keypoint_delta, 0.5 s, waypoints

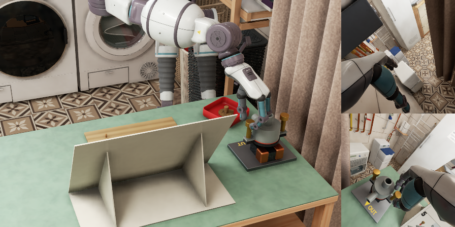R 254 891 1391, -1 100 -1, 64 0 -77, 28, tips 21 34 153, 34 82 154, 8 81 154. L 944 836 1780, 0 100 0, -12 0 99, 119, tips 21 13 152, 30 -130 154, 6 -130 154. Camera 1035, 1 53 85, 100 -2 0

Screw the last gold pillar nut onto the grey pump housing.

R498503499507501490498501511t501506500i499496500m501496500 L500500499
